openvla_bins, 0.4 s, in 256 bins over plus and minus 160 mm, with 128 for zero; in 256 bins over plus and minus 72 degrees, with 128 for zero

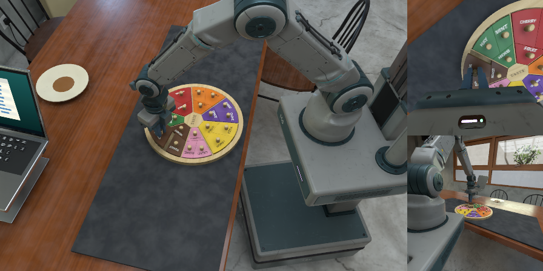R -135 -15 1057, 0 57 82, 62 -65 45, 11. Base. Camera 1661, -1 -57 -82

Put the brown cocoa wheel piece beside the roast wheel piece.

131 134 141 121 123 131 3 128 128 128
